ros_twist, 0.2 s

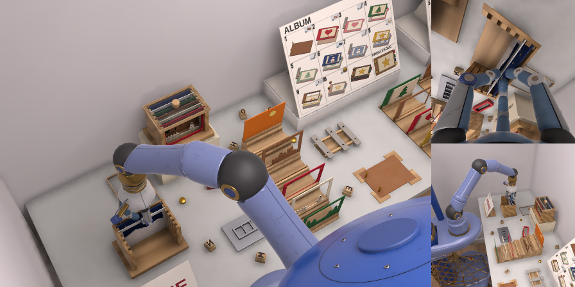R 542 165 140, -2 2 -100, 99 -10 -2, 11, tips 0 -14 146, 12 7 146, -11 7 146. Base. Camera -142 461 1424, 47 -37 -80, -63 -78 0

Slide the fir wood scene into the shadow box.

twist: {linear: {x: 0.000, y: 0.000, z: 0.004}, angular: {x: 0.00, y: 0.00, z: 0.00}}
gripper: {position: 0.015}
thumb: {thumb_x: 0.000, thumb_y: -0.021, thumb_z: 0.005}
index: {index_x: 0.014, index_y: 0.007, index_z: 0.002}
middle: {middle_x: -0.016, middle_y: 0.008, middle_z: 0.005}
cmd_vel: {linear: {x: 0.000, y: 0.000}, angular: {z: 0.00}}
